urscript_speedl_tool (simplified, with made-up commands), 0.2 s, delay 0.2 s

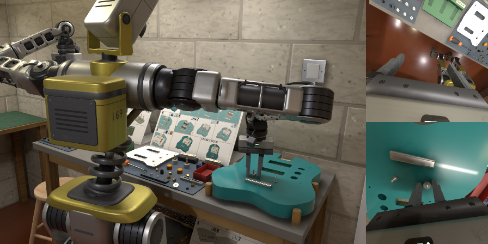R 247 436 990, 0 100 0, -99 0 17, 26. L -448 181 1233, 0 100 0, 93 0 -36, 110. Base. Camera 503, 0 26 97, 100 -1 0

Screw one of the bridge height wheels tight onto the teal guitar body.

right: speedl(in_tool([0.000, 0.000, 0.000, 0.00, 0.00, -0.01]), a=5)
right: rq_move(255)
left: speedl(in_tool([0.000, 0.000, 0.000, 0.00, 0.00, 0.00]), a=5)
left: rq_move(0)
set_base([0.000, 0.000, 0.00])
